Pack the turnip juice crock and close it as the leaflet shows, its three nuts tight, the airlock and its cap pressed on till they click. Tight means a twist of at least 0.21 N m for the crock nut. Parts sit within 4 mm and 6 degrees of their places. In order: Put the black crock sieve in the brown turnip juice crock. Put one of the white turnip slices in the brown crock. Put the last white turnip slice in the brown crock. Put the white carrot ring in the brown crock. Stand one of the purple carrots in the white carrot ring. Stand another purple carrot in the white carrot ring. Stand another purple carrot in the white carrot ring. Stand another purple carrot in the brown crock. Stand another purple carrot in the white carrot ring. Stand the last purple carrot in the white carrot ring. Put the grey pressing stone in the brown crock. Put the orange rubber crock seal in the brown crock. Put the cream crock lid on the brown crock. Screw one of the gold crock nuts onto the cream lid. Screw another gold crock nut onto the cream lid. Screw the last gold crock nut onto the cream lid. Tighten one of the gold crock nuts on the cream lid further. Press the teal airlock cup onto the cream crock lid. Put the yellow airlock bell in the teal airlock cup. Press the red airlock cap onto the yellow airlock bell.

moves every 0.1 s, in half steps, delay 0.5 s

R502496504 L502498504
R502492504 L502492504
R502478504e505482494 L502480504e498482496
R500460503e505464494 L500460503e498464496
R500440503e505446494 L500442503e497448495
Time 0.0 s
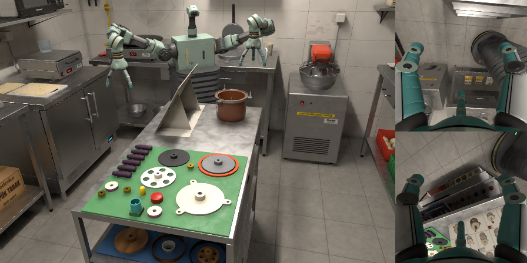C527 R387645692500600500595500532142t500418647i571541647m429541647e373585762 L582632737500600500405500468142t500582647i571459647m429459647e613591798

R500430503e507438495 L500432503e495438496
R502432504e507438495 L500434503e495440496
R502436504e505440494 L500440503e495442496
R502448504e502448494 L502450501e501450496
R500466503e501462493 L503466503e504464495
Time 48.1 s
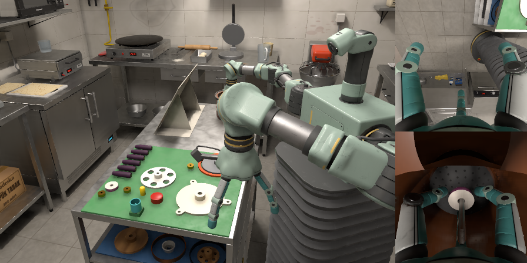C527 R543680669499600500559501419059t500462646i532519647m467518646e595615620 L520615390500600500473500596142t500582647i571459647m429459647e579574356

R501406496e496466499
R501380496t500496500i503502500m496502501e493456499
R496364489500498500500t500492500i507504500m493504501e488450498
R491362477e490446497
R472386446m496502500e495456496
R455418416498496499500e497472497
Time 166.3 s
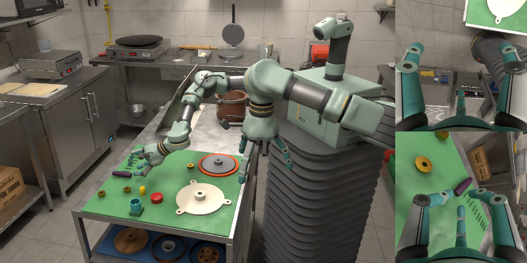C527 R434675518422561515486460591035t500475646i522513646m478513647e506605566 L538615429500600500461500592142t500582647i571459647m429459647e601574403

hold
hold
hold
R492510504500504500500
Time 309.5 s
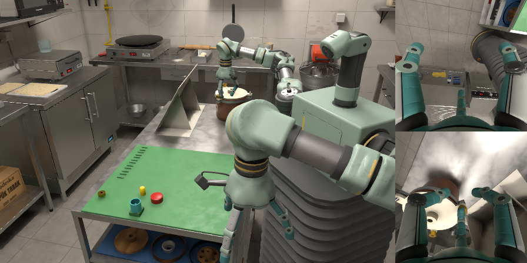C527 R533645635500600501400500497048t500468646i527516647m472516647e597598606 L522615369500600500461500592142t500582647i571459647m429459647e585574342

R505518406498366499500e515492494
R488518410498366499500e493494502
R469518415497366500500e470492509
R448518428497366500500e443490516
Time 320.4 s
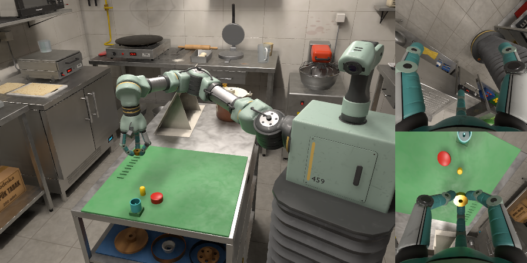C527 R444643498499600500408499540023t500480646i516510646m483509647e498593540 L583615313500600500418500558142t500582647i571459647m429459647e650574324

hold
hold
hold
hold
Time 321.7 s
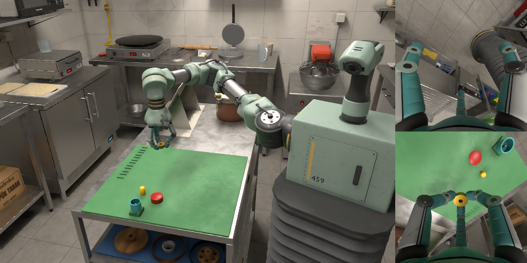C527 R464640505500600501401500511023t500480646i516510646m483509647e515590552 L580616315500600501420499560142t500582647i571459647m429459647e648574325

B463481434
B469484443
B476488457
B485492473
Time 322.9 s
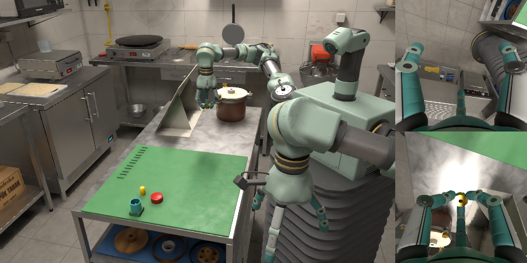C527 R508640592500600500413500550023t500480646i516510646m483509647e573590615 L539616371500600501450499587142t500582647i571459647m429459647e606574353

B475464431
B479468439
B484474450
B489482465
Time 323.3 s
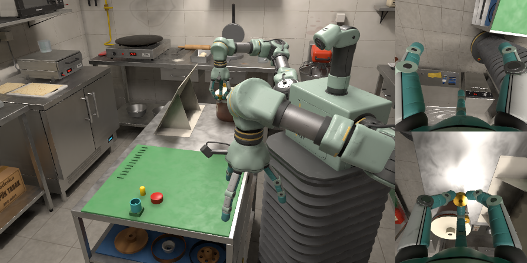C527 R529640625500600500423500563023t500480646i517509646m483509647e595590632 L523615402500600500465500594142t500582647i571459647m429459647e588574369

B494491482
hold
hold
hold
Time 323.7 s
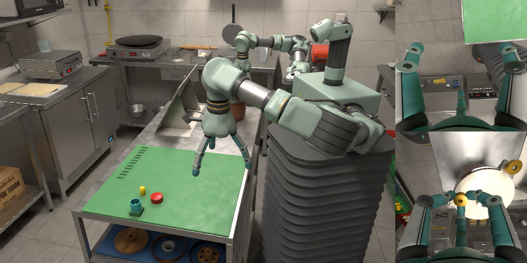C527 R559640656500600500436500577023t500480646i517509646m483509647e625590652 L511615438500600500483500599142t500582647i571459647m429459647e568574395

hold
hold
hold
hold
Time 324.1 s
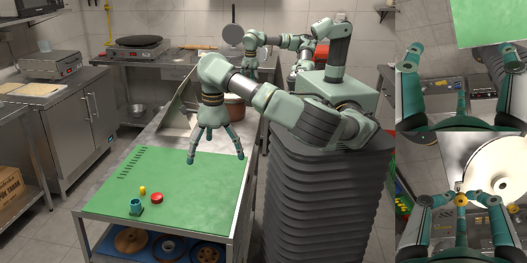C527 R567640662500600500440500580023t500480646i517509646m483509647e636590657 L509615447500600500488500599142t500582647i571459647m429459647e562574404

hold
hold
hold
hold
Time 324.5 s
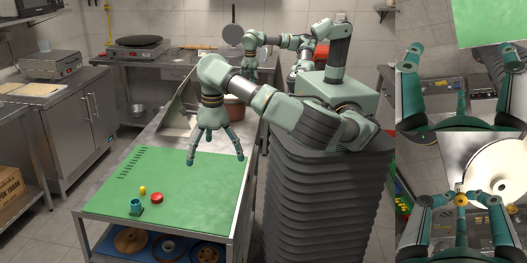C527 R566640662500600500440500580023t500480646i517509646m483509647e636590657 L509615447500600500488500599142t500582647i571459647m429459647e562574404

hold
R507508501
R510518500
R512524502
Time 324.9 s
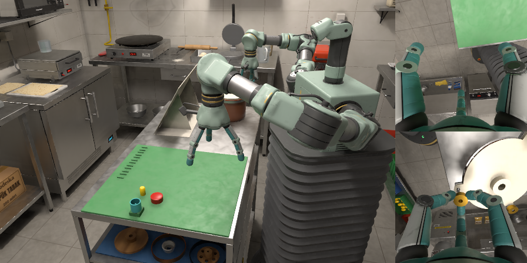C527 R566640662500600500440500580023t500480646i517509646m483509647e636590657 L509615447500600500488500599142t500582647i571459647m429459647e562574404

R512522502
R509514502
Rt500514493i485493492m515489491 L503498497
hold
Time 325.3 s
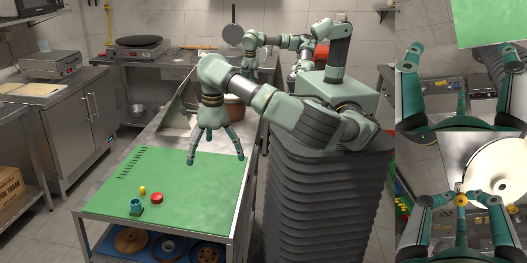C527 R567641662500600500440500580023t500480646i517509646m483509647e636590657 L509615447500600500488500599142t500582647i571459647m429459647e562574404

hold
hold
R504498495
R507502495500500503500
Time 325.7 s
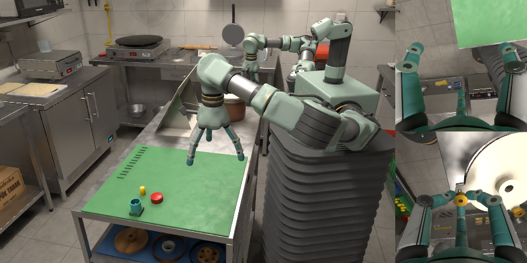C527 R568645663500600500440500580023t500480646i517509646m483509647e638591656 L509615447500600500488500599142t500582647i571459647m429459647e562574404

R508506494
R507510495
R504510495
R503512497t500513494i486491492
R503512497
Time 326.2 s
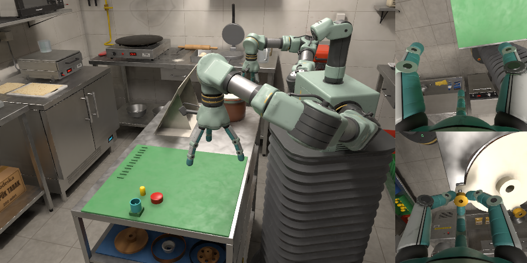C527 R568645663500600500440500580023t500480646i516510646m483509647e638591656 L509615447500600500488500599142t500582647i571459647m429459647e562574404

R503512497
R504512498
R504512498
R504508498
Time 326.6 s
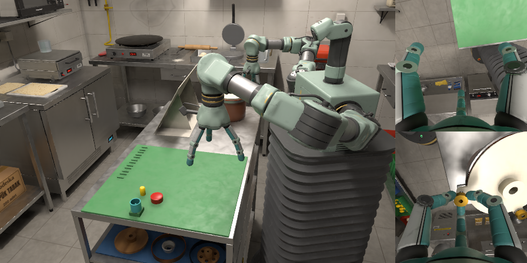C527 R569647662499600500440499580023t500480646i516510646m483509647e639593656 L509615447500600500488500599142t500582647i571459647m429459647e562574404

R504504498
hold
R503496500
R504496498
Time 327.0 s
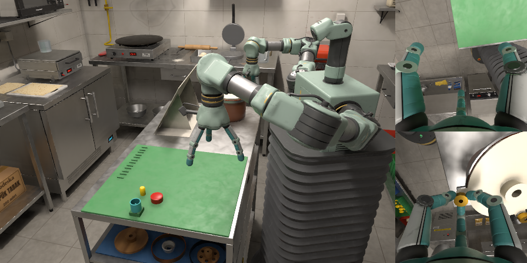C527 R569650662499600500440499580023t500480646i517510646m483509647e640593656 L509615447500600500488500599142t500582647i571459647m429459647e562574404

hold
R504498498i484491492m515490492
hold
hold
R504498498500512500500
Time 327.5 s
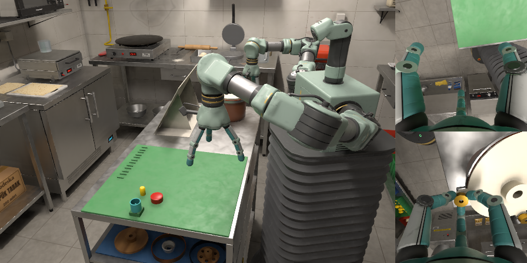C527 R569650662499600500440499580023t500481646i517510646m483509646e640594656 L509615446500600500488500599142t500582647i571459647m429459647e562574404

R503500500500530500500
R503500500498566499500
R504500498497600500500e495524506
R504500498497626500500
R504500498500638500500e494536508
R501500498498642499500
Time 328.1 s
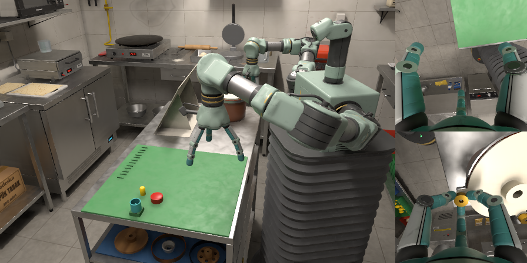C527 R569650662499600500440499580023t500481646i517510646m484510646e640594656 L509615447500600500488500599142t500582647i571459647m429459647e562574404

R501500498498642499500e490540510
R501500498498642499500
R501500498500642500500
R501500498500642500500e489538507
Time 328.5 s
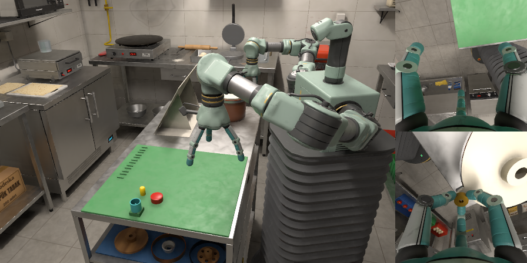C527 R569650662499600499483500598023t500481646i517509646m484510646e640596657 L509615447500600500488500599142t500582647i571459647m429459647e562574404

R501500498500642500500
R500500500497644500500
R500498500497644500500e486536507
R502500501498644499500
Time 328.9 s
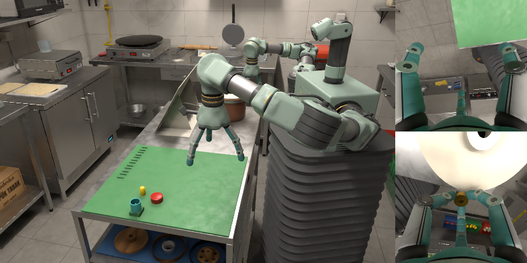C527 R569650662499600499558501581023t500481646i517509646m484510646e639602658 L509615447500600500488500599142t500582647i571459647m429459647e562574404

R502500501498642499500i483493491m514489492
R502498501498642499500e492512504
R502498501500642500500
R502498501500642500500e496500502
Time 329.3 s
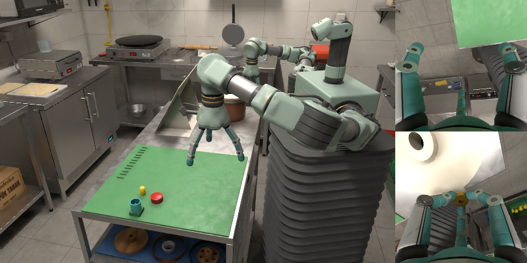C527 R568650662499600500599501515023t500481646i517509646m484510646e638607659 L509615447500600500488500599142t500582647i571459647m429459647e562574404

R500498500500642500500
R502498501500642500500e496498502
R502498501500642500500
R502498501498640499500e499494502
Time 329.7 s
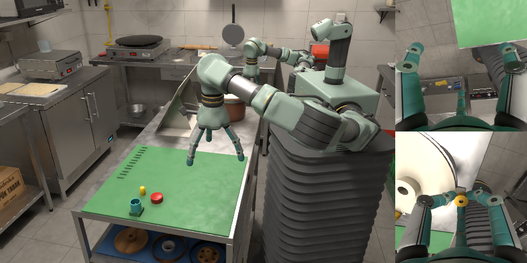C527 R568650662499600499580500440023t500481646i517510646m483510646e636612659 L509615446500600500488500599142t500582647i571459647m429459647e562574404

R502498501497640500500e500496500
R503498500497640500500
R503498500500642500500e499500502
R503498500500642500500e497500500
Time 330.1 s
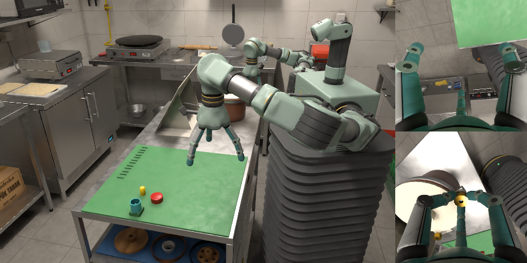C527 R568650662499600500512500401023t500481646i516510646m483510647e636613659 L509615447500600500488500599142t500582647i571459647m429459647e562574404

R503498500500642500500
R503498500500642500500e496500502
R503498500499634502500
R503498500500596500500
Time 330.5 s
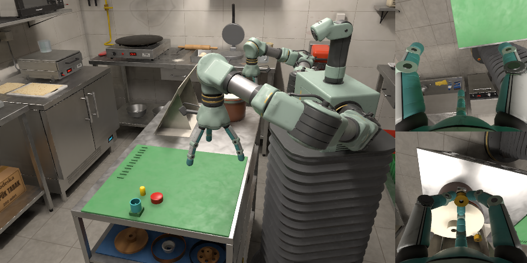C527 R568650662499600499438499422023t500481646i517510646m483510647e636612659 L509615447500600500488500599142t500582647i571459647m429459647e562574404

R503498500500554500500
hold
hold
hold
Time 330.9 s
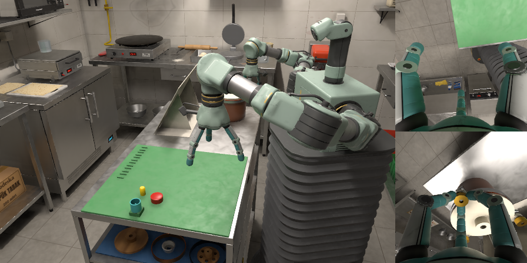C527 R569650662499600500400499491023t500481646i517510646m483510647e636613659 L509615447500600500488500599142t500582647i571459647m429459647e562574404

hold
R503496500499494502500t500506497i491495496m508495496
R503496500499480502500t500499500i499500500m501500500
R504496501500442500500t500499500i501501500m499501500
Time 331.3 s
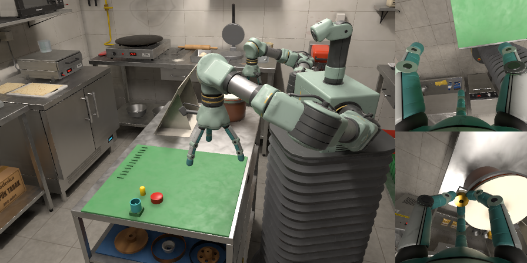C527 R569650662499600500405499533023t500481646i517510646m483510647e636614659 L509615446500600500488500599142t500582647i571459647m429459647e562574404

R503498500501402498500t500498500i502501500m498501500
R503498500501372498500t500497500i503501500m497502500e503466500
R501498498500358500500t500492500i506502499m492505500
R501498498500354500500i506503500m493504500
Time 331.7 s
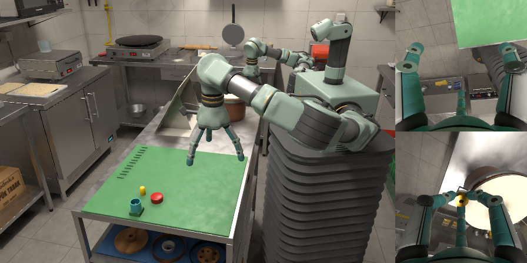C527 R569650662499600500405499532024t500480646i517510646m483510647e636614659 L509615447500600500488500599142t500582647i571459647m429459647e562574404

R501500498500352500500i505502500e503462497
R501498498500354500500t500498501
R503498497500354500500e503472497
R503496497500354503500
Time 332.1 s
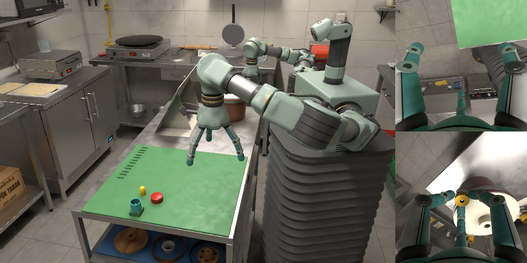C527 R569650663500600500402500480031t500477646i520513647m480511647e637610659 L509615447500600500488500599142t500582647i571459647m429459647e562574404

R503496497500352503500
R504498498500352503500
R504498498502352501500e498470496
R503498500502354501500
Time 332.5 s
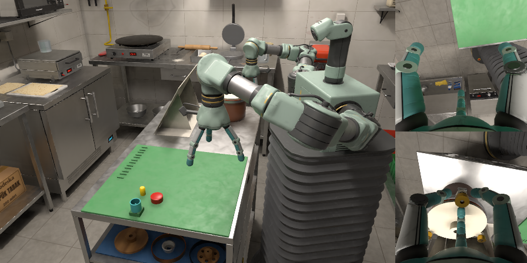C527 R568651663500600499449500414043t500471646i526515646m474515647e638604658 L509615447500600500488500599142t500582647i571459647m429459647e562574404

R503496500502354501500
R503496500500354500500e495472496
R504496498500354500500
R503496497499354502500
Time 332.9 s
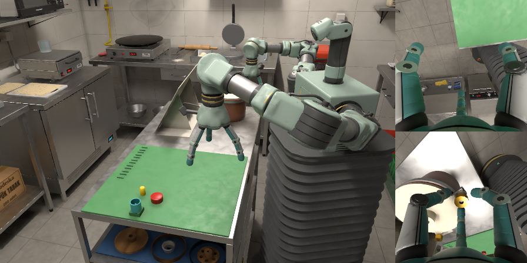C527 R569651663500600499530499405044t500470647i526515646m474515647e639598657 L509615447500600500488500599142t500582647i571459647m429459647e562574404

R501496498500352503500e497474495
R501496498500352503500
R501498498502352501500
R503498497502354501500e494476495
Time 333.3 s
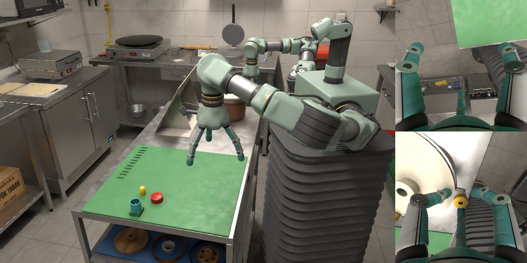C527 R569651663500600500591500458044t500470647i526515646m474515647e639593656 L509615447500600500488500599142t500582647i571459647m429459647e562574404

R503498497500354500500
R503496497500354500500e495482496
R503496497500352500500
R503496497499352502500
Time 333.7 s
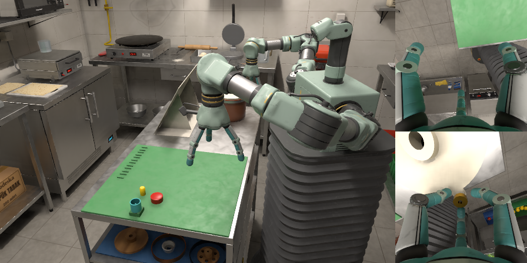C527 R568651663500600499592500539044t500470647i526515646m474515647e639588655 L509615447500600500488500599142t500582647i571459647m429459647e562574404

R503496497499360502500t500505500i497498500m504498500e495482496
R503496500499394502500t500513500i490494500m511494500
R503498500502434501500t500513500i490494500m511494500
R503498500500470500500t500506500i489494500m510494500
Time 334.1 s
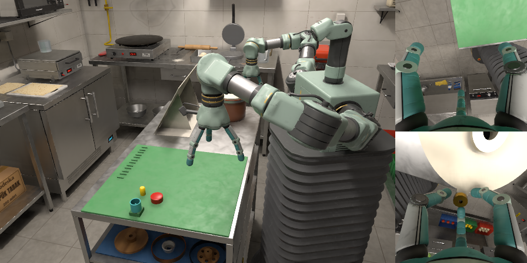C527 R569651662500600500534500594044t500470647i526515646m474515647e638584654 L509615447500600500488500599142t500582647i571459647m429459647e562574404

Rt500500499i499500500m503498500
Rt500508496i494496496m507496496
Rt500514494i488493492m513493492
Rt500517492i483490490m517491489
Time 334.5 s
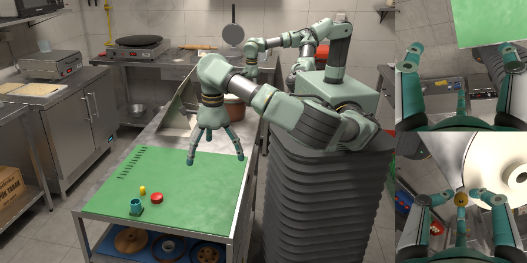C527 R569651662500600499463501593030t500478647i521512647m480512647e638581653 L509615447500600500488500599142t500582647i571459647m429459647e562574404

Rt500516493m516491491
R501496498502522501500
R503496500502564501500
R503496500500604500500e501516506
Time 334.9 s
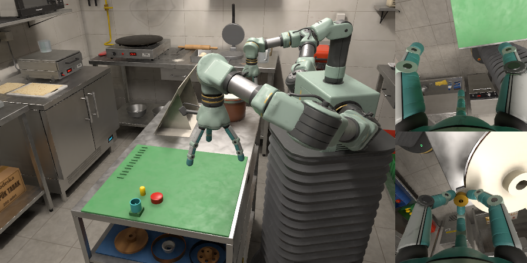C527 R569651662500600499455501589024t500480647i518510647m483509647e638580653 L509615447500600500488500599142t500582647i571459647m429459647e562574404

R501496498500628500500
R501496498500636500500e498526509
R501496498501636498500
R501496498501636498500
R500496500500638500500e496522507
